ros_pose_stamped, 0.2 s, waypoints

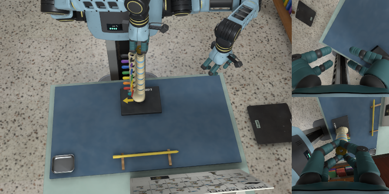R 374 48 355, -3 2 -100, 97 -23 -3, 0, tips 19 -6 131, 19 3 129, -19 9 132, -19 1 127. L 356 347 180, 0 0 -100, 57 -82 0, 35, tips 18 25 110, 19 -25 110, -19 -25 109, -19 25 109. Base. Camera 1106 1 1219, -53 5 -85, 8 100 1
right_pose: {position: {x: 0.3744, y: 0.0476, z: 0.3546}, orientation: {x: -0.784, y: -0.621, z: 0.005, w: 0.014}}
right_gripper: {position: 0.0000}
right_thumb: {thumb_x: 0.0192, thumb_y: -0.0056, thumb_z: 0.1312}
right_index: {index_x: 0.0186, index_y: 0.0035, index_z: 0.1293}
right_middle: {middle_x: -0.0186, middle_y: 0.0092, middle_z: 0.1319}
right_ring: {ring_x: -0.0186, ring_y: 0.0011, ring_z: 0.1268}
left_pose: {position: {x: 0.3563, y: 0.3472, z: 0.1799}, orientation: {x: -0.954, y: -0.300, z: 0.002, w: 0.000}}
left_gripper: {position: 0.0347}
left_thumb: {thumb_x: 0.0185, thumb_y: 0.0255, thumb_z: 0.1099}
left_index: {index_x: 0.0186, index_y: -0.0254, index_z: 0.1097}
left_middle: {middle_x: -0.0186, middle_y: -0.0251, middle_z: 0.1095}
left_ring: {ring_x: -0.0186, ring_y: 0.0250, ring_z: 0.1092}
base: {forward: 0.0000, left: 0.0000, turn_left: 0.000}

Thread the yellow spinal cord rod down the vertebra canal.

right_pose: {position: {x: 0.3746, y: 0.0466, z: 0.3560}, orientation: {x: -0.940, y: -0.340, z: -0.002, w: 0.012}}
right_thumb: {thumb_x: 0.0187, thumb_y: 0.0039, thumb_z: 0.1269}
right_index: {index_x: 0.0186, index_y: -0.0039, index_z: 0.1255}
right_middle: {middle_x: -0.0186, middle_y: -0.0060, middle_z: 0.1249}
right_ring: {ring_x: -0.0186, ring_y: 0.0048, ring_z: 0.1252}
left_pose: {position: {x: 0.3563, y: 0.3476, z: 0.1797}, orientation: {x: -0.954, y: -0.300, z: 0.001, w: 0.000}}
left_gripper: {position: 0.0351}
left_thumb: {thumb_x: 0.0185, thumb_y: 0.0264, thumb_z: 0.1099}
left_index: {index_x: 0.0186, index_y: -0.0253, index_z: 0.1093}
left_middle: {middle_x: -0.0186, middle_y: -0.0254, middle_z: 0.1096}
left_ring: {ring_x: -0.0186, ring_y: 0.0244, ring_z: 0.1091}
base: {forward: -0.0002, left: 0.0002, turn_left: 0.000}
